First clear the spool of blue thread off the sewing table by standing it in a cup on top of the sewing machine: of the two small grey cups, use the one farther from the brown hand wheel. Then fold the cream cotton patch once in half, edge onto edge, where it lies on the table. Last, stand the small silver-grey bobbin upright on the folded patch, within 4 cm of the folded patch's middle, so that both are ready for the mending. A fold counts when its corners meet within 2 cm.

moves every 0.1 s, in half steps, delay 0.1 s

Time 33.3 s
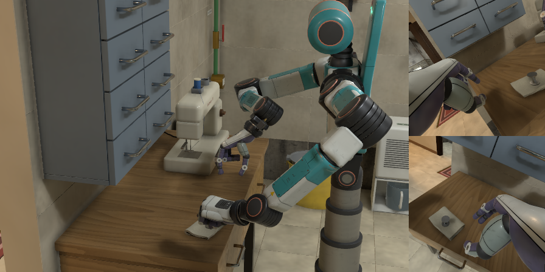C521 R520685671495594466402502520049t515516622i524579623m506579623r492531579l482532570e541649764 L503693604469585543578548460002t517462622i521420623m505471585r492474573l483471564e590607567

done
